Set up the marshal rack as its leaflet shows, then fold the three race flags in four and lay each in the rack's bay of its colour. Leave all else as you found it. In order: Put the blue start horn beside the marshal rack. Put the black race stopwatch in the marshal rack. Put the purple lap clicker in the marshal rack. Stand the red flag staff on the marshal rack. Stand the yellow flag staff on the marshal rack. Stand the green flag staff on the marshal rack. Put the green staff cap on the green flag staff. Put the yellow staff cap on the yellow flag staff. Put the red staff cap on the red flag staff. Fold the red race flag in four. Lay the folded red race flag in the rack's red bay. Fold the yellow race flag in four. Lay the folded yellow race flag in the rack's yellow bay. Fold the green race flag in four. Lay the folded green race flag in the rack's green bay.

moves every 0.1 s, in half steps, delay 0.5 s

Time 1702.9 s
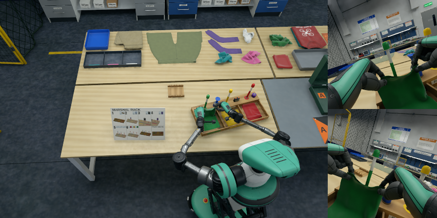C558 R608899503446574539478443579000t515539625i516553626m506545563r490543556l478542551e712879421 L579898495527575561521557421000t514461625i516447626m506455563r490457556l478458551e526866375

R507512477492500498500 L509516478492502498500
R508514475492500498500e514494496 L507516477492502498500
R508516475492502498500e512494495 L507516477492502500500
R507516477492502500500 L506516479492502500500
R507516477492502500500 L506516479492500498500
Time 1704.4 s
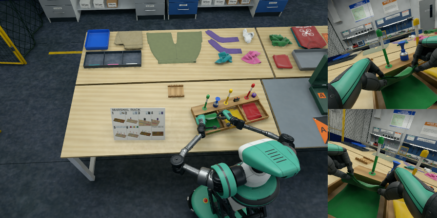C558 R613910487450583526479459589000t515539625i516553626m506545563r490543556l478542551e719880417 L583910480533583546521541411000t514461625i516447626m506455563r490457556l478458551e522865370

R502512492 L502512492
hold
hold
hold
hold
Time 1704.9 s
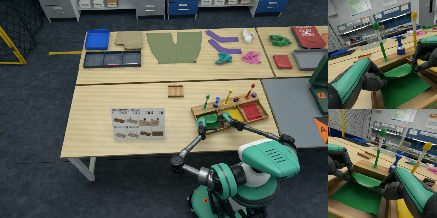C558 R614916483452585520478466592000t515539625i516553626m506545563r490543556l478542551e720880415 L585915476534585539522534408000t514461625i516447626m506455563r490457556l478458551e521865369

R502504494 L502502492
R503506489 L503506489
R505506485 L503508484
R503504484 L502506486
R503506484 L502506486
R503508484 L504506487
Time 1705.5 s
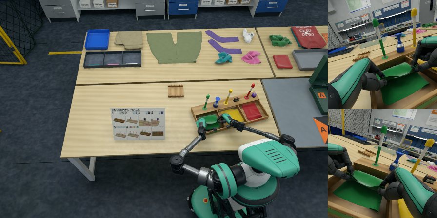C558 R614917482453586518478469592000t515539625i516553626m506545563r490543556l478542551e720881415 L585917475535586537522531408000t514461625i516447626m506455563r490457556l478458551e521864369

L505504491
hold
hold
hold
hold
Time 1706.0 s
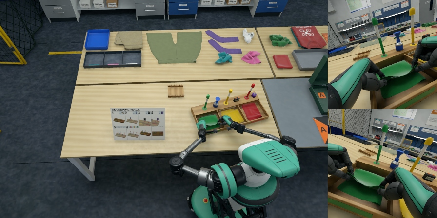C558 R615919478453586518478469592000t515539625i516553626m506545563r490543556l478542551e722882414 L586919471535586537522531408000t514461625i516447626m506455563r490457556l478458551e521865367

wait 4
R501500496 L502500494
R502502492 L503502490i502513496
R502500492t501509497i501491497m500500502r500499502l500499501 Lt502490497i502509497m500500502r500501502l500501501
Rt501502499i501498499m500499507r500498506l501498506 L501500498t501497498i500502499m500501506r500502506l500501503
Rt501498499i500504499m500499507r500499506l501498505 Lt501501499i500496500m500503509l501503506
Rt500497499m500500506r500498508l500499504 Lt501501499i499494500m500501508l501502507
Ri499505499m500500506 Lt501500499i499492499m500500506r500500502
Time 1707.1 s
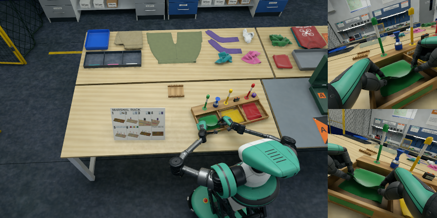C558 R615920477453586518478469592000t515539625i516553626m506545563r490543556l478542551e722882413 L586919470535586537522531408000t514461625i516447626m506455563r490457556l478458551e521866366

Ri499503500m500499504l500500502 Li499490499r500500502
Rm500500502 Li500496499r500500502
Rt500497500i499503500m500500501 Lt500502500i500498500r500500502l500500501
Rl500500502 Lt500503500i500499500r500500502
Rt500496500i499504500 L500498500t500504500i499497500r500500502
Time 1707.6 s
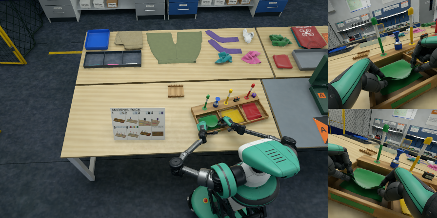C558 R615920476453586518478469592000t515538624i517555625m506544570r490541562l479539556e723882412 L587919469535586537522531408000t515464625i517448626m506458571r490459562l479461556e520866366

R501496498t500496500i499504500 L501496498t500505500i499496500
R501494496t500496500i499504500 L499496496
R503492497t500496500i499505500l501500500 L499496496t500505500i500495500
R503492497 L499494496
R504486495e509486505 L500486494
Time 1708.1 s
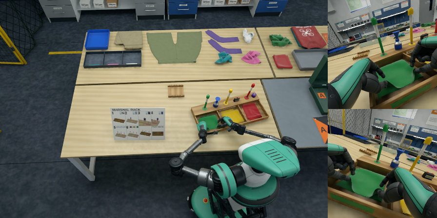C558 R615920476453586518478469592003t515534624i516560625m506544574r490540566l478539558e723882412 L587919469535586537522531408002t515465624i516441625m506457574r490459564l479461560e520866366

R505478491e511484503 L501478490
R507474490 L502474488
R508474488t500498500i500501500 L500474485t500501500i499499500
R512470487 L497470482
R515466486500498500500t500498500i500502500 L496466480499498502500t500502500i499498500
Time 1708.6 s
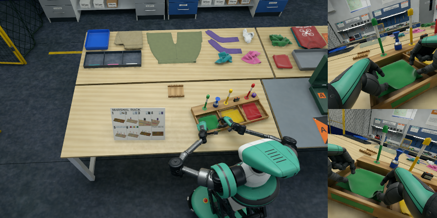C558 R616918476453586518478469592011t515528624i515565625m506544575r490540566l479539559e723882412 L587918469535586537522531408011t515472624i516435625m506457574r490459566l479461560e520866365

R517464484 L498462479i500498500
R516462482500498500500t501498500i500502500 L499460477498498499500t500503500i500498500
R515462484 L497460476t500502500e486476485
R517462484498498499500t501496500i500504500 L495460475t500503500i500497500e484474483
R523454480498496499500 L491456468500498500500t500503500i500497500e483472474
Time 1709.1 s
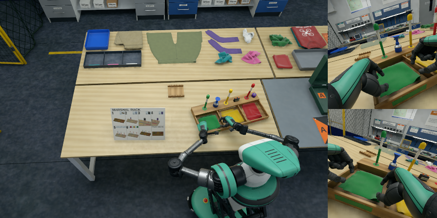C558 R618912473453586518478469592013t514527624i515567625m506544575r490540566l479539559e727878413 L586912465535586537522531408013t515473624i515433625m506457574r490459566l479461560e518863363

R528446475t500496500i500504500 L485446460i500497500
R533442472t500496500i500503500 L483442453500498500500t500504500i500496500
R534444471500498500500i500503500 L484444449500498500500
R535444469500496500500t500496500i500504500 L484444449500498500500t501505500i500495500
R535446469 L481444451t501503500i500497500
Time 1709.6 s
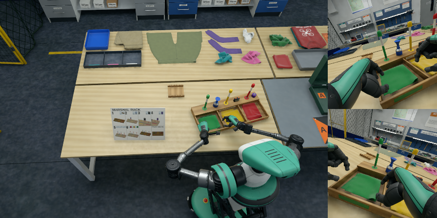C558 R622903469452586517477469592017t515524624i515569625m506544575r490540566l479539559e732873412 L585903459534586537523531408017t515476624i515431625m507457574r490459566l479461560e514857359

R534446471t500495500i500504500 L483444451498498499500t500505500i500495500
R531450472500498500500 L485448454i500497500
R520468481 L490466470
R506486493 L497486489500500500500
R499498502
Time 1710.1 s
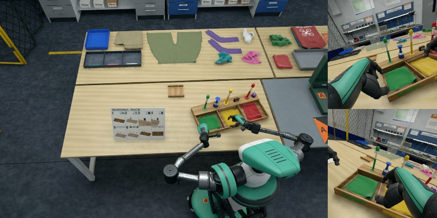C558 R630889462452586516475469592025t515519624i515575625m506544575r490540566l479539559e742862408 L581889448533586539525531409025t515481624i515425625m506457574r490459566l479461560e509850348

hold
hold
hold
hold
hold
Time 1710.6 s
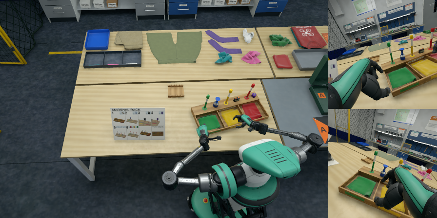C558 R636879456452586516474468591032t515514624i515579625m506544575r490540566l479539559e748852403 L578878439533586539527531409032t515485624i515421625m506457574r490459566l479461560e508844338

hold
hold
hold
hold
hold
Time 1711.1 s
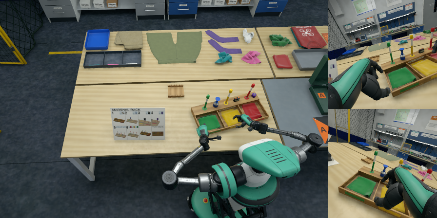C558 R636879457452586516473469591032t515514624i515579625m506544575r490540566l479539559e748852403 L578879439533586539527531409032t515486624i515421625m506457574r490459566l479461560e508844338

hold
hold
hold
hold
hold
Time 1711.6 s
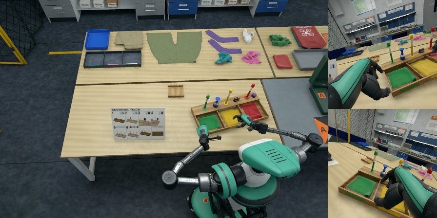C558 R636879457452586516474469591032t515514624i515579625m506544575r490540566l479539559e748852403 L578879439533586539527531409032t515486624i515421625m506457574r490459566l479461560e508844338

hold
hold
hold
hold
hold
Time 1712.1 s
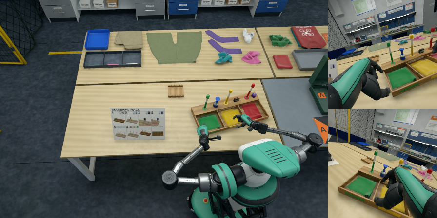C558 R636879457452586516474469591032t515514624i515579625m506544575r490540566l479539559e748852403 L578879439533586539527531409032t515486624i515421625m506457574r490459566l479461560e508844338

done
